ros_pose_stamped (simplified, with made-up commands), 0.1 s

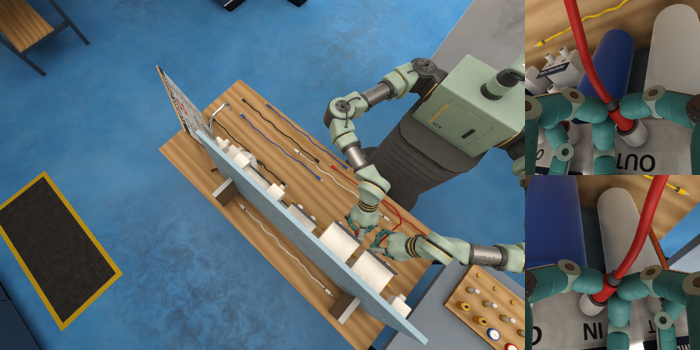R 616 4 308, 34 34 -88, 2 93 37, 9, tips 0 -16 133, 8 8 131, -4 9 130. L 612 74 307, 22 -35 -91, -2 93 -37, 8, tips 0 15 134, 10 -7 132, -2 -10 130. Base. Camera 906 -133 1301, -20 -26 -94, -70 72 -5
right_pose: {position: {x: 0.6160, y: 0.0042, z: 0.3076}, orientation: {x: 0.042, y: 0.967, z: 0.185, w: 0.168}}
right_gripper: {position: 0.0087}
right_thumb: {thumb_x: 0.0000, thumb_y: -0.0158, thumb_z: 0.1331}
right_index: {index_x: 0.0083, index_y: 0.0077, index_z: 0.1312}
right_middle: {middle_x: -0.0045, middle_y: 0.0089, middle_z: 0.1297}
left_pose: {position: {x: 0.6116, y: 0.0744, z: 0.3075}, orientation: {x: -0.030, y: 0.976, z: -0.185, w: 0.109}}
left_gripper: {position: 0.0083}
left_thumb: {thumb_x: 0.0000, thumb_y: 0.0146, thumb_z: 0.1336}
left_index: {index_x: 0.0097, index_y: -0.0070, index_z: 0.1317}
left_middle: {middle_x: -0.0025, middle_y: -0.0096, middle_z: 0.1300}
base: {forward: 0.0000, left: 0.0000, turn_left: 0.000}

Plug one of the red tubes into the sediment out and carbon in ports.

right_pose: {position: {x: 0.6162, y: 0.0040, z: 0.3074}, orientation: {x: 0.041, y: 0.967, z: 0.185, w: 0.168}}
right_gripper: {position: 0.0000}
right_thumb: {thumb_x: 0.0000, thumb_y: -0.0048, thumb_z: 0.1261}
right_index: {index_x: -0.0007, index_y: -0.0003, index_z: 0.1222}
right_middle: {middle_x: 0.0005, middle_y: -0.0011, middle_z: 0.1227}
left_pose: {position: {x: 0.6176, y: 0.0749, z: 0.3082}, orientation: {x: -0.030, y: 0.976, z: -0.185, w: 0.107}}
left_gripper: {position: 0.0000}
left_thumb: {thumb_x: 0.0000, thumb_y: -0.0016, thumb_z: 0.1223}
left_index: {index_x: -0.0053, index_y: 0.0030, index_z: 0.1190}
left_middle: {middle_x: 0.0053, middle_y: 0.0031, middle_z: 0.1194}
base: {forward: -0.0002, left: 0.0000, turn_left: 0.000}
